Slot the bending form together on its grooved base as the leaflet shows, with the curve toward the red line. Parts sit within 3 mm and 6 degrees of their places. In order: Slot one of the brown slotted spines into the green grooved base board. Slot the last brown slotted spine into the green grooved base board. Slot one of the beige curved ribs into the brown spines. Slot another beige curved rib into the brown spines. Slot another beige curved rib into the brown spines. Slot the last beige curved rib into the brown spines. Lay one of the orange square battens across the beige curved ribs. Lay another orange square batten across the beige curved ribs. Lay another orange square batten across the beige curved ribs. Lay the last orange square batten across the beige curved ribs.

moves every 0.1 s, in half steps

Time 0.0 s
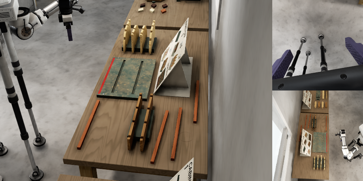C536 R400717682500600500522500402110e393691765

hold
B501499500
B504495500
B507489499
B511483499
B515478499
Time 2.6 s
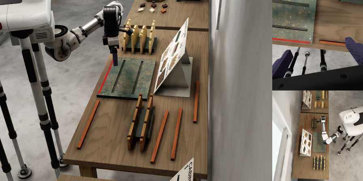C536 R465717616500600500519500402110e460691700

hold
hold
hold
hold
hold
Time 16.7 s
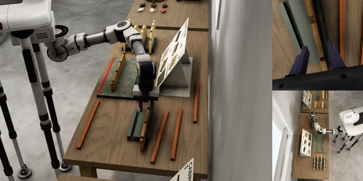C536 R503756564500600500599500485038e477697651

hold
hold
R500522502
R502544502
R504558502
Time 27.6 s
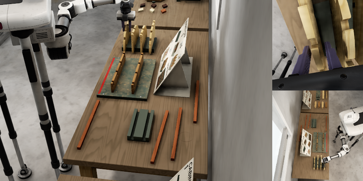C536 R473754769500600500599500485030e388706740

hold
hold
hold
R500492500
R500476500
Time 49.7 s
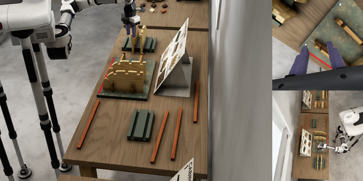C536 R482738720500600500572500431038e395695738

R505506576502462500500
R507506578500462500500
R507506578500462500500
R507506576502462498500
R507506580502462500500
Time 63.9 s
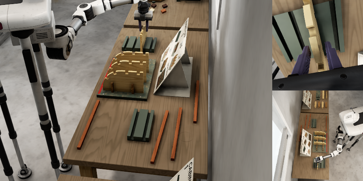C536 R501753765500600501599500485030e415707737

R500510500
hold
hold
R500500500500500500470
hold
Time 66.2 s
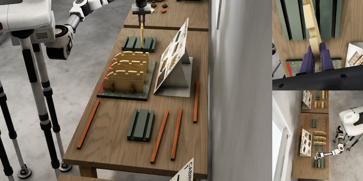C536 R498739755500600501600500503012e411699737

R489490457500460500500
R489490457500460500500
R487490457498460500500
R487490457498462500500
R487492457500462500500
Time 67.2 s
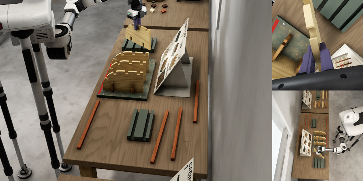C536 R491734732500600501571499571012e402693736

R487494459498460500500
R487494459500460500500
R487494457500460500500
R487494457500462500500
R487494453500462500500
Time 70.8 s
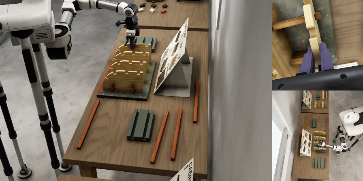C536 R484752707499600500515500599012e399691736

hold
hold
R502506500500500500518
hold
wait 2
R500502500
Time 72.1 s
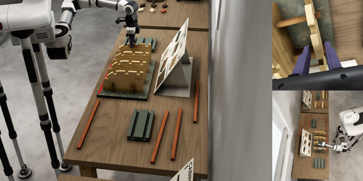C536 R484746706499600500515500599030e399689736

R503436458500502500500e522502499
R507452427502508500500e538502496
R512470403502514500503
R513484387502520500503
R515492385502526500495
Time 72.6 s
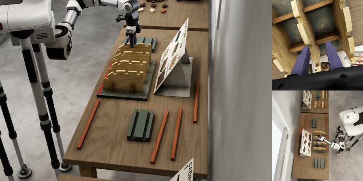C536 R486737684500600502526498596033e409687733

R519496385504532500500
R525498388504536498500e597516474
R533498390504538498505e604526469
R541500395504540498500
R550500399504540498500
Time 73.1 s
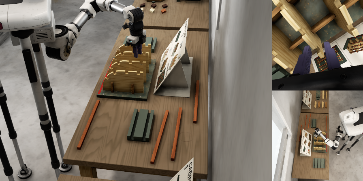C536 R494736656502600506556494582028e433687724

R558502400504538496500
R566502404502538496500
R570502409502540496500
R579500417502540496500
R585500420502540494500
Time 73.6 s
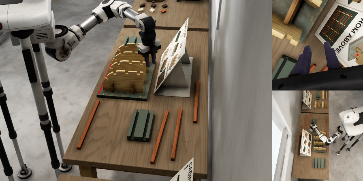C536 R512736632507600507581490558028e455688705

R585498422502538494500
R585496422502538494500
R587496422502540494500
R589502420502540494500
R589512422502540494500
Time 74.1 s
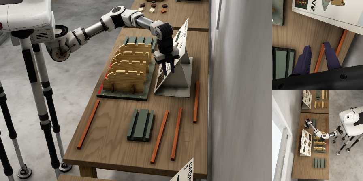C536 R534736610513599504596486526028e470691682

R587522424502538494500
R584536431500538494500
R580550437499538492500
R573568447499534492500
R563582456500530494500
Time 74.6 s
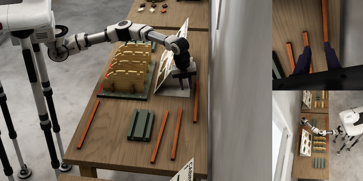C536 R553748593518598500598482494028e478700658

R554596471500522496500
R545600481500516496500
R534586492
R522564497498504498500
R510536501
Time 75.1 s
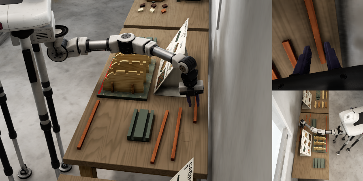C536 R562769589520598497597480484028e480712648

hold
hold
hold
R504516500
R508534497
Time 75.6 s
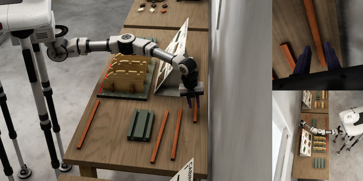C536 R562772589520598497597480484028e480714648

R508540497
R508534497
R504524498
R502516498
R502508500
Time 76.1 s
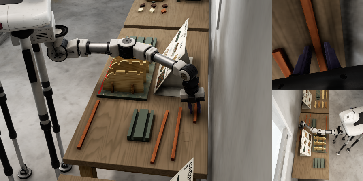C536 R563779588520598497597480484028e480718646

hold
hold
R500500500502500500472
hold
R500500500500500500500
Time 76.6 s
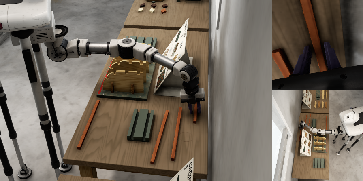C536 R563779588520598498597480484028e480718645

R500500500
hold
hold
R500498500
R500484500
R500468500
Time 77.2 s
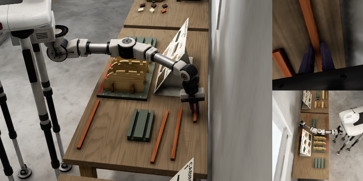C536 R563778588520598497597480484014e480718645

R500456500
R500456500
R500472498
hold
hold
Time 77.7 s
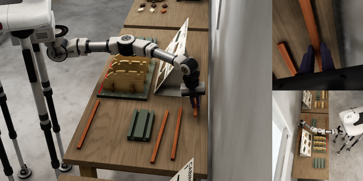C536 R563770588520598497597480484014e480714645

R500500502
R500496502
R500476502
R500450500
R498420500
R496402500
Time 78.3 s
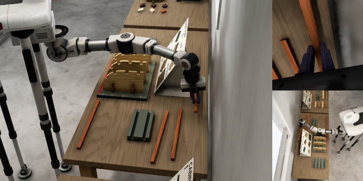C536 R563761588520598497597480484014e479709644

R494390504
R493386510
R491384517
R489386521
R486392531
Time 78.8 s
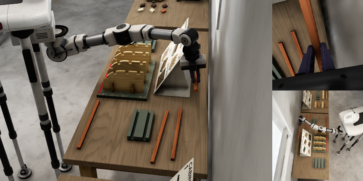C536 R561732591520598497597480484014e476695642

R481398541
R473406554502500504500
R462412561502500506500
R446428564503500508500
R432450566503500510500
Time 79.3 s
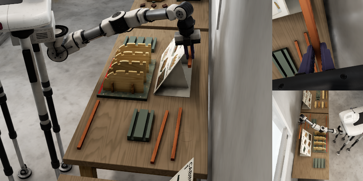C536 R553708605517598498597483484014e472683652

R420488563501500514500
R411522558501498514500
R407546554503498514500
R405552552503500516500
R405554552503500516500
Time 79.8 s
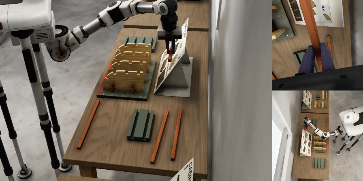C536 R531712620507600500599493484014e466683681

R405556554501500514500
R407560552501498514500e466534588
R409560548501498512500
R413564546503500510500
R415564547
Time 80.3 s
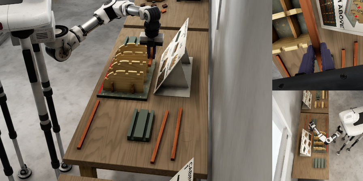C536 R508727633498600502599503485014e457690703

R425562543500500504500
R438558536
R463546520
R485530509
hold
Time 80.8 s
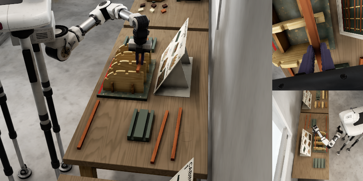C536 R495740641496600502599504485014e449696715

R500504500
hold
hold
R500502500500500498500
R500504500498500496500
R502506500
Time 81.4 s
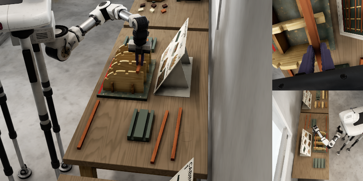C536 R495741641497600501599503485014e448697716

R502506500
R502508500
R500508500
R500508500
R500508500
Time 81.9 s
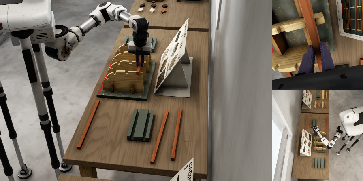C536 R495743641497600501599503485014e449698716

R500512500
R500520500
R502524500
R500516500
R502508500
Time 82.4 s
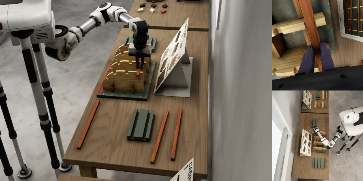C536 R495746641498600501599503485014e449699717

hold
hold
R502510500500500500516
hold
hold
hold
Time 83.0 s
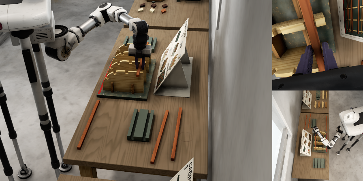C536 R495747641498600501599503485028e449699717

R500506500
hold
hold
hold
R502474500500500500508
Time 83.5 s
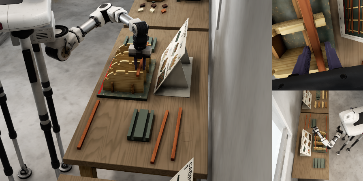C536 R495747641497600501599503485030e449700717

R506448494
R522438473
R543450447
R559482426
R567518416500502498500
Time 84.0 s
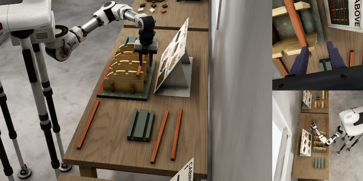C536 R505736629497600501599503485038e456694706

R567542414
R565552416
R563556418500502498500
R561558420500502496500
R561560420
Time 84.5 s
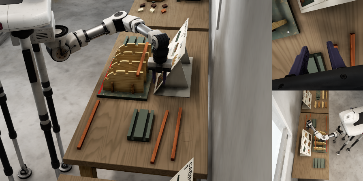C536 R521750608499600501599502483038e471699685

R563560418
R563560418498502496500
R563560418
R561560420
R557556420
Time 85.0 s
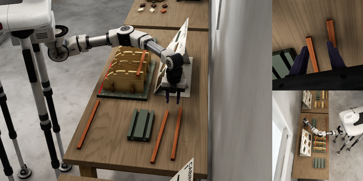C536 R536764587499600500598501482038e479708660

R548546435
R537534452500502498500
R522518475
hold
R502502500
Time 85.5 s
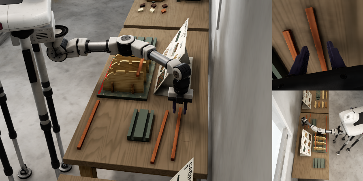C536 R542770578500600500598500481038e480713643

hold
R500504500
R500518502
R500534502
R500540500
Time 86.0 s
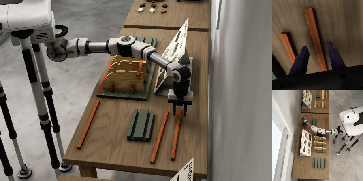C536 R542775578500600500598500481038e480715644

R500534500500500498492
R500526500
R500518500
hold
hold
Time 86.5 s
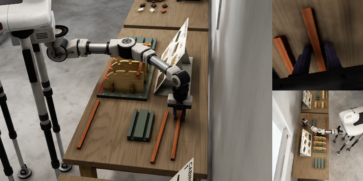C536 R542780578501600500598499482030e480717644

R500500500500500500470
hold
R500500500
hold
R500498500
R500486500
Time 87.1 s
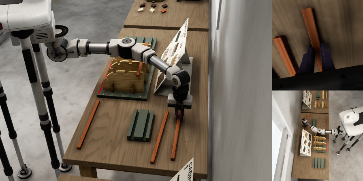C536 R542779578501600500598499482014e480717644

R502470500
R502458498
R500458498
R500472500
hold
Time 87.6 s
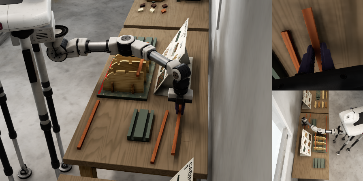C536 R543771578501600500598499481014e480713643

hold
hold
hold
R487486513
R474468528
R459448545
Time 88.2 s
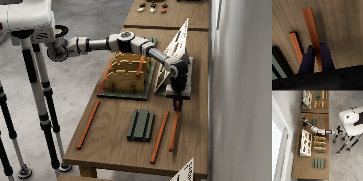C536 R539767582501600500598499482014e480711649

R447436553
R444430560
R444428562500498502500
R444430566
R442436568
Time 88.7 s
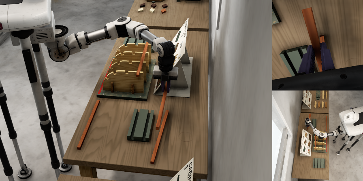C536 R525749598502600500598498482014e476700671

R445444576
R447450582
R450458589500498504500
R452464593
R454474597e447498587
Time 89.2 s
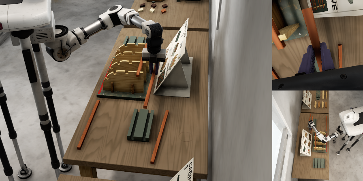C536 R512738620501600500599499483014e465694693

R456480601
R458486603
R461492605500498502500
R463498607
R467502606
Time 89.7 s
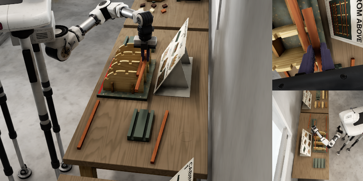C536 R502736647500600500599500484014e449695715

R467502606
R467500606e411486556
R469498606500498500500e409484550
R469496606e415496543
R467500604
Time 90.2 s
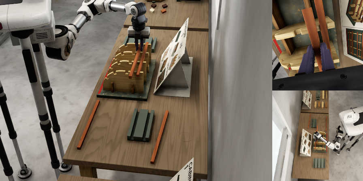C536 R494736674500600500599500485014e427695730

R466504602
R470510594e423494523
R475516580e433484514
R485520549e460490507
R495520518e486506505
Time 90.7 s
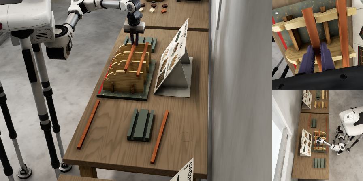C536 R488740693500600500599500485014e410695736

hold
R500504498
hold
R500500500
hold
R500502500500500502500
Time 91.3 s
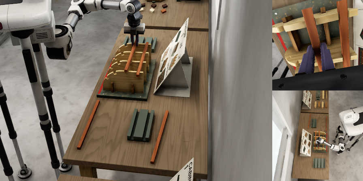C536 R488741693500600500599500485014e410696736

R500506498
R500508498
R500506498498500500500
R500506500
R500506500
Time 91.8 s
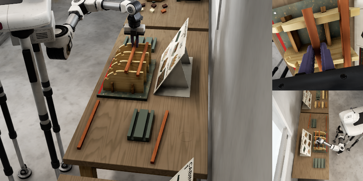C536 R488742693499600500599501485014e410697736

R498508500
R498510500
R500514500
R500518498
R500520498
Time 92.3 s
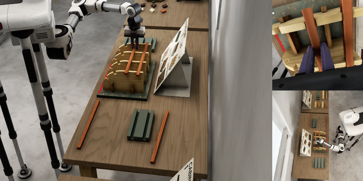C536 R488746693499600500599501485014e410698737

R500516498
hold
hold
R500508500500500502516
hold
hold
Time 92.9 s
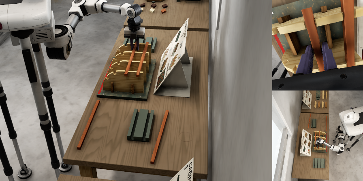C536 R488747693499600500599501485027e410699737

hold
hold
hold
hold
R502476500500500500508
R503452492
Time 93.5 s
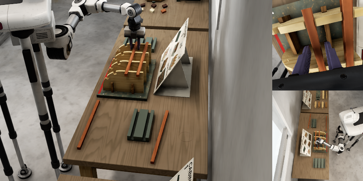C536 R488744693499600500599501485030e410699737

R513448459
R525458422
R534472400
R535480392500502500500
R535490390
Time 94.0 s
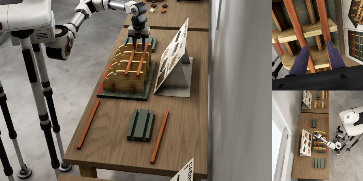C536 R495736671499600500599501484038e425691729

R535496388500502498500
R535500388500502498500
R533502388
R531506388498504500500
R533510390
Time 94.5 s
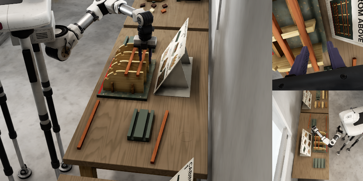C536 R503736642499600500598501482038e446687714

R535514392500504498500
R535518394
R535526396500502498500
R536532398498502498500
R534538398498504498500
